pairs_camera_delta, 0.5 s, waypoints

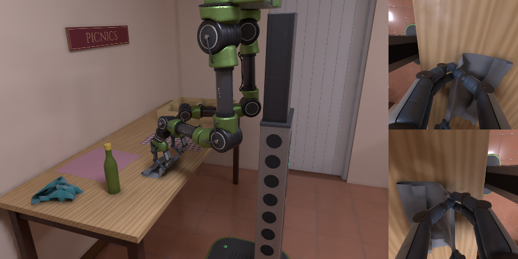R -77 122 1628, 17 94 29, 92 -4 -38, 0, tips 0 -5 145, 12 4 147, -12 4 147. L -153 185 1462, 16 94 29, -92 4 39, 0, tips 0 7 146, 12 -3 147, -12 -3 147. Base. Camera 726, -3 -94 -34

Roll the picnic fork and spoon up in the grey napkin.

R: position x=-28 y=-17 z=+4 rotation rx=-2.2 ry=+2.2 rz=-5.6 thumb thumb_x=+0 thumb_y=+15 thumb_z=-7 index index_x=+0 index_y=-12 index_z=-5 middle middle_x=+0 middle_y=-11 middle_z=-5 | L: position x=-28 y=-17 z=+6 rotation rx=-2.3 ry=+2.2 rz=-5.7 grip=+1 thumb thumb_x=+0 thumb_y=-16 thumb_z=-8 index index_x=+0 index_y=+12 index_z=-6 middle middle_x=+0 middle_y=+12 middle_z=-6 | base forward=+0 left=+0 turn_left=+0.0
